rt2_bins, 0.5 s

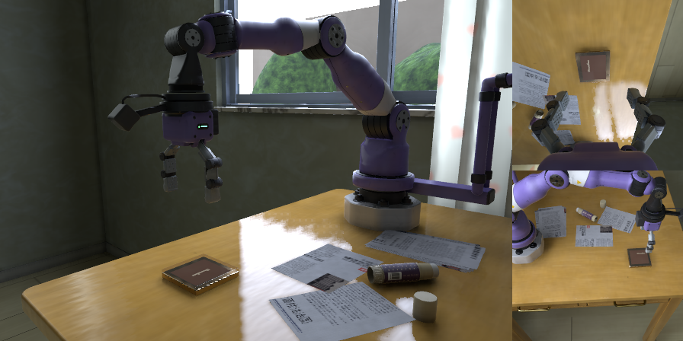R 425 -82 119, 0 0 -100, 1 -100 0, 82. Camera 741 343 253, -71 -68 -18, -69 73 -1

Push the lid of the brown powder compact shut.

1 128 128 128 128 128 128 0
